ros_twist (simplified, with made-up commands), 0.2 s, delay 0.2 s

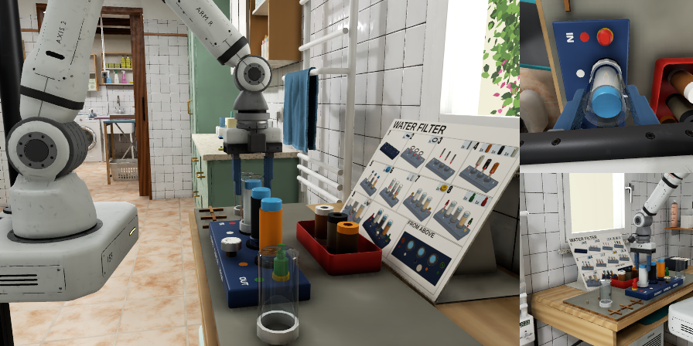R 442 34 135, 0 0 -100, 98 22 0, 51. Base. Camera 422 -761 309, 4 98 -18, 100 -4 0

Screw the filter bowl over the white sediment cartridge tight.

twist: {linear: {x: 0.000, y: -0.001, z: -0.002}, angular: {x: 0.04, y: 0.01, z: -0.36}}
gripper: {position: 0.042}
cmd_vel: {linear: {x: 0.000, y: 0.000}, angular: {z: 0.00}}
